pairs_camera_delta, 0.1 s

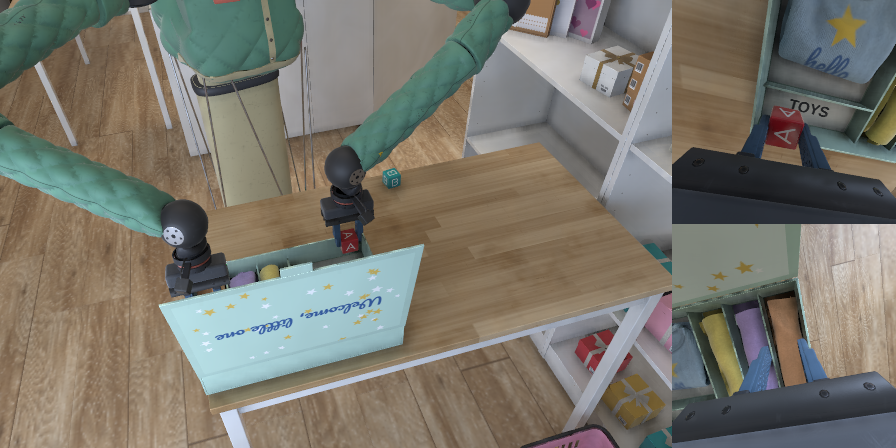R -252 178 1049, 10 85 51, -96 22 -17, 38. L 29 34 1235, 4 73 69, -96 21 -17, 39. Base. Camera 962, -4 -73 -68

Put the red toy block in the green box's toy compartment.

R: position x=+0 y=+0 z=+0 rotation rx=-0.1 ry=+0.0 rz=+0.0 | L: position x=+2 y=+12 z=+10 rotation rx=-0.1 ry=+0.1 rz=+0.0 grip=-8 | base forward=+0 left=+0 turn_left=+0.0
